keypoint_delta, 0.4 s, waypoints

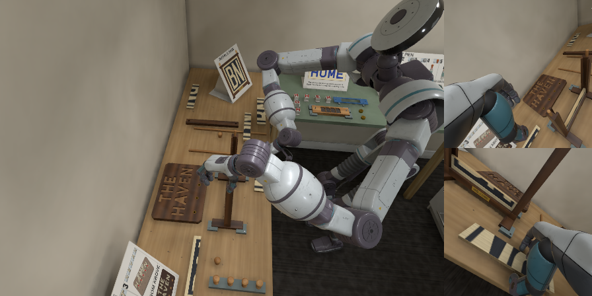R 230 1226 1041, 1 100 5, -99 1 11, 39, tips 22 17 145, 22 99 147, 8 54 93. L 11 852 646, 0 100 1, 86 1 -51, 60, tips 21 -18 153, 29 -98 155, 6 -98 154. Base. Camera 1994, 2 72 69, 100 -2 0

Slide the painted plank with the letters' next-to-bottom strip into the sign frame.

R501513501472501503526500497t502514488i503487489m500500501 L500500500504499497497499502t500501500i500500500m500501500
